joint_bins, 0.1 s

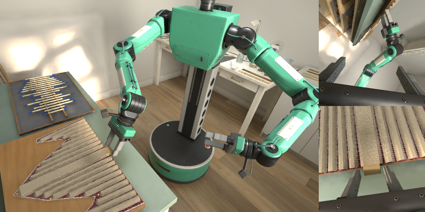R joints 75 -2 -89 50 49 -72 75, 796 40 54, 48 -13 -87, -25 -97 0, 48. L joints 24 65 -40 89 -21 60 -158, 565 337 127, 26 -96 -8, 57 8 82, 110. Torso joints 655. Base. Camera 1116 455 628, -69 -45 -57, -59 80 8

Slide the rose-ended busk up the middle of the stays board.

128 128 128 128 128 128 128 107 128 128 128 128 128 128 128 255 128 128 128 128
